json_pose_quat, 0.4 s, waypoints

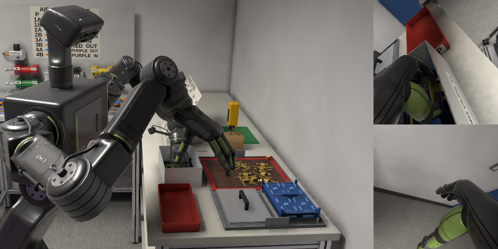R 462 -170 363, 0 0 -100, 100 0 0, 96, tips 15 -12 123, 21 106 124, 4 106 125, -13 107 122, -28 104 102. L 242 423 11, -1 -7 -100, -38 92 -7, 6, tips 18 -31 107, 18 -60 108, 7 -43 69, -10 -41 61, -22 -40 56. Base. Camera 613 -1025 754, -21 92 -33, 97 24 5
{"right": {"position": [0.462, -0.170, 0.363], "rotation": [0.001, -0.707, -0.707, 0.001], "gripper": 0.096, "thumb": [0.015, -0.012, 0.123], "index": [0.021, 0.106, 0.124], "middle": [0.004, 0.106, 0.125], "ring": [-0.013, 0.107, 0.122], "little": [-0.028, 0.104, 0.102]}, "left": {"position": [0.242, 0.423, 0.011], "rotation": [0.010, 0.192, -0.981, 0.035], "gripper": 0.006, "thumb": [0.018, -0.031, 0.107], "index": [0.018, -0.060, 0.108], "middle": [0.007, -0.043, 0.069], "ring": [-0.010, -0.041, 0.061], "little": [-0.022, -0.040, 0.056]}, "base": [0.000, 0.000, 0.000]}

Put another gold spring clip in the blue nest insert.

{"right": {"position": [0.461, -0.169, 0.363]}, "left": {"position": [0.239, 0.424, 0.009], "rotation": [0.008, 0.256, -0.966, 0.036], "gripper": 0.014, "thumb": [0.017, -0.026, 0.107], "index": [0.018, -0.066, 0.108], "middle": [0.007, -0.043, 0.073], "ring": [-0.010, -0.040, 0.062], "little": [-0.022, -0.040, 0.058]}}
